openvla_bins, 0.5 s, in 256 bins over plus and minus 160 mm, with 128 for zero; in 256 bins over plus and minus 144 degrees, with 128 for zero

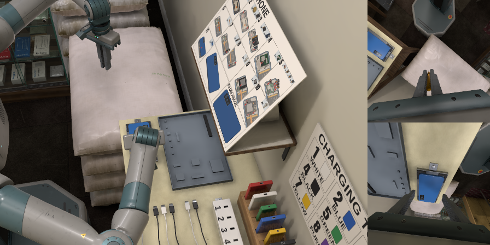R -148 64 1420, -15 5 99, -98 13 -16, 90. L -295 -218 1521, -5 62 78, -85 -43 29, 10. Base. Camera 1219, 5 -62 -79

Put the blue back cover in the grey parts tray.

128 129 130 128 128 128 180 129 128 128 128 128 128 0 128 128 128
